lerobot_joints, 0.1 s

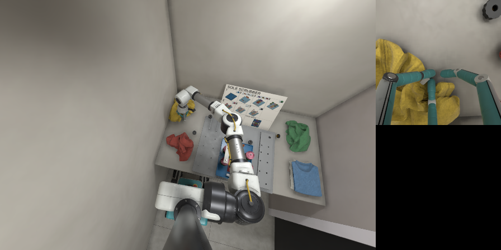R joints 77 -1 -98 50 -97 75 90, 579 134 804, 0 0 -100, -80 60 0, 15, tips 0 -13 200, 9 6 200, -16 -7 199. Torso joints 400. Base. Camera 50 7 1901, 40 7 -92, 16 -99 0
{"j1.pos": 76.6, "j2.pos": -1.5, "j3.pos": -97.5, "j4.pos": 49.6, "j5.pos": -96.5, "j6.pos": 75.4, "j7.pos": 89.9, "grip.pos": 8, "thumb_x.pos": 0.0, "thumb_y.pos": -13.3, "thumb_z.pos": 200.0, "index_x.pos": 9.2, "index_y.pos": 5.9, "index_z.pos": 199.8, "middle_x.pos": -15.8, "middle_y.pos": -6.6, "middle_z.pos": 199.4, "t1.pos": 399.7, "forward.pos": 0.0, "left.pos": 0.0, "turn_left.pos": 0.0}

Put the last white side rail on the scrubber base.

{"j1.pos": 76.6, "j2.pos": -1.5, "j3.pos": -97.5, "j4.pos": 49.6, "j5.pos": -96.5, "j6.pos": 75.4, "j7.pos": 89.9, "grip.pos": 8, "thumb_x.pos": 0.0, "thumb_y.pos": -12.0, "thumb_z.pos": 199.5, "index_x.pos": 8.3, "index_y.pos": 6.4, "index_z.pos": 199.8, "middle_x.pos": -15.2, "middle_y.pos": -6.7, "middle_z.pos": 199.3, "t1.pos": 399.7, "forward.pos": 0.0, "left.pos": -0.1, "turn_left.pos": 0.0}
